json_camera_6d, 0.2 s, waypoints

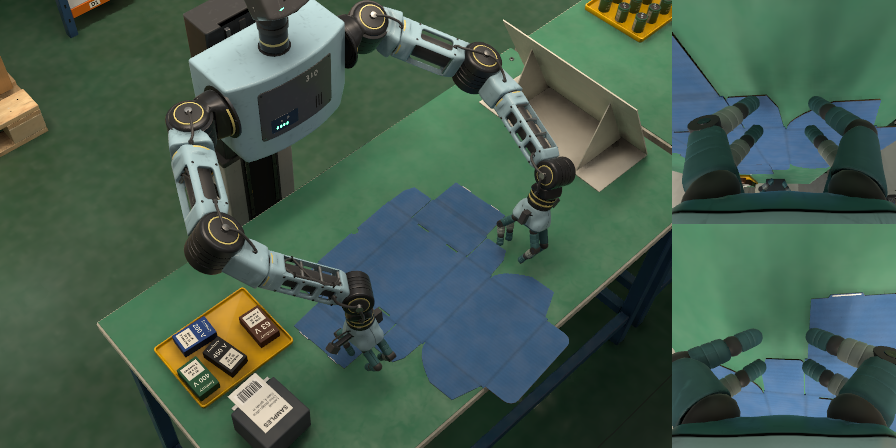R 67 291 1879, 12 70 71, -65 -48 59, 38, tips 19 -27 111, 19 27 112, -19 27 111, -19 -27 111. L 422 54 2036, -26 75 61, 66 60 -46, 50, tips 19 33 131, 19 -33 131, -19 -32 131, -19 33 131. Base. Camera 2500, -1 -61 -80
{"right": {"position": [0.067, 0.291, 1.879], "rotation": [-0.753, 0.527, -0.393, -0.646, -0.484, 0.590], "gripper": 0.038, "thumb": [0.019, -0.027, 0.111], "index": [0.019, 0.027, 0.112], "middle": [-0.019, 0.027, 0.111], "ring": [-0.019, -0.027, 0.111]}, "left": {"position": [0.422, 0.054, 2.036], "rotation": [0.709, -0.279, 0.648, 0.656, 0.600, -0.459], "gripper": 0.050, "thumb": [0.019, 0.033, 0.131], "index": [0.019, -0.033, 0.131], "middle": [-0.019, -0.032, 0.131], "ring": [-0.019, 0.033, 0.131]}, "base": [0.000, 0.000, 0.000]}

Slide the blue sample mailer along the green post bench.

{"right": {"position": [0.074, 0.317, 1.879], "rotation": [-0.758, 0.523, -0.390, -0.640, -0.482, 0.598], "gripper": 0.038, "thumb": [0.019, -0.027, 0.112], "index": [0.019, 0.027, 0.112], "middle": [-0.019, 0.027, 0.111], "ring": [-0.019, -0.027, 0.112]}, "left": {"position": [0.438, 0.058, 2.050], "rotation": [0.711, -0.285, 0.643, 0.656, 0.598, -0.461], "gripper": 0.050, "thumb": [0.019, 0.033, 0.131], "index": [0.019, -0.033, 0.131], "middle": [-0.019, -0.033, 0.131], "ring": [-0.019, 0.033, 0.131]}, "base": [0.000, 0.000, 0.000]}
